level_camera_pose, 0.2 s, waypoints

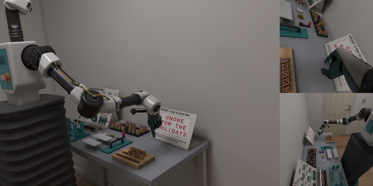R 35 495 1289, 7 100 1, 0 -1 100, 11, tips 15 29 124, 15 65 126, 7 43 74, -10 40 66, -21 39 60. Base. Camera 595, -2 20 98, 100 8 0
R509624572507600501500499600011t500500500i500500500m500500500r500500500l500500500 B500500500

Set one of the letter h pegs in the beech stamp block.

R503625589509600503479498598010l500500499
